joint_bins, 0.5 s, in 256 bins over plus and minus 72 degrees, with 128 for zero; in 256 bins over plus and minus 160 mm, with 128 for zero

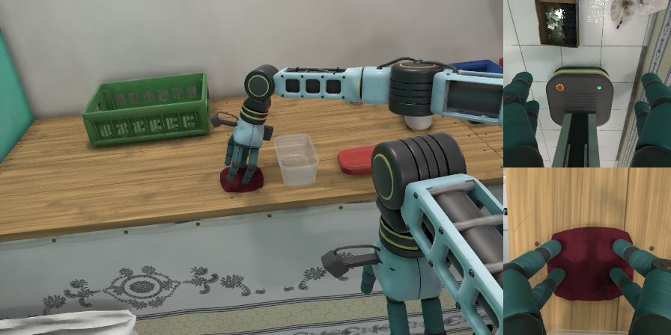R joints 78 57 -71 36 88 -71 64, 591 -588 30, 35 2 -94, 5 -100 0, 55, tips 19 -35 131, 19 35 131, -19 35 131, -19 -35 131. L joints 94 9 -82 92 -86 98 -7, 409 -45 120, 0 0 -100, 0 -100 0, 112, tips 19 66 131, 19 -66 131, -19 -66 131, -19 66 131. Torso joints 406. Camera 571 305 581, -1 -85 -52, -99 7 -9

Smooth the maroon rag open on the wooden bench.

125 127 129 126 129 130 127 98 128 133 127 128 120 127 128 119 127 128 136 127 128 128 128 128 128 128 128 255 128 128 128 128 128 128 128 128 128 128 128 128 128
